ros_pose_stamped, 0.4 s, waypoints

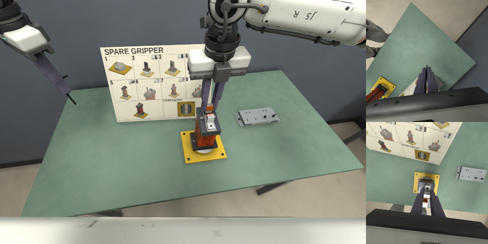R 449 -78 1016, -1 -1 -100, 13 -99 1, 19. L 480 349 1056, 0 0 -100, 55 83 0, 4. Base. Head 0 54. Camera 143 0 1358, 58 0 -81, 0 -100 0
right_pose: {position: {x: 0.4488, y: -0.0777, z: 1.0159}, orientation: {x: 0.998, y: 0.066, z: -0.004, w: 0.003}}
right_gripper: {position: 0.0192}
left_pose: {position: {x: 0.4798, y: 0.3491, z: 1.0556}, orientation: {x: -0.288, y: -0.958, z: 0.001, w: 0.001}}
left_gripper: {position: 0.0044}
base: {forward: 0.0000, left: 0.0000, turn_left: 0.000}
head: {pan: 0.001, tilt: 0.949}

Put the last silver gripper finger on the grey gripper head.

right_pose: {position: {x: 0.4473, y: -0.0738, z: 1.0149}, orientation: {x: 0.998, y: 0.062, z: -0.004, w: -0.001}}
right_gripper: {position: 0.0003}
left_gripper: {position: 0.0000}
head: {pan: 0.002, tilt: 0.947}
